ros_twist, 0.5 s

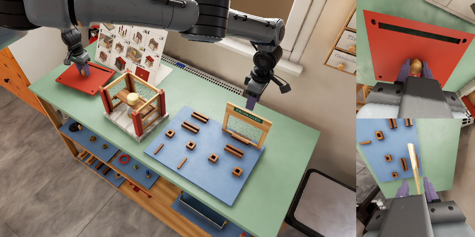R 505 -589 263, 0 0 -100, 100 -2 0, 41. L 417 262 62, 0 0 -100, 13 -99 0, 31. Base. Camera -177 -714 978, 52 34 -79, 55 -84 0

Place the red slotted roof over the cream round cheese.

right_twist: {linear: {x: 0.000, y: 0.000, z: 0.000}, angular: {x: 0.00, y: 0.00, z: 0.00}}
right_gripper: {position: 0.041}
left_twist: {linear: {x: -0.006, y: -0.001, z: 0.049}, angular: {x: -0.01, y: 0.01, z: -0.21}}
left_gripper: {position: 0.000}
cmd_vel: {linear: {x: 0.000, y: 0.000}, angular: {z: 0.000}}
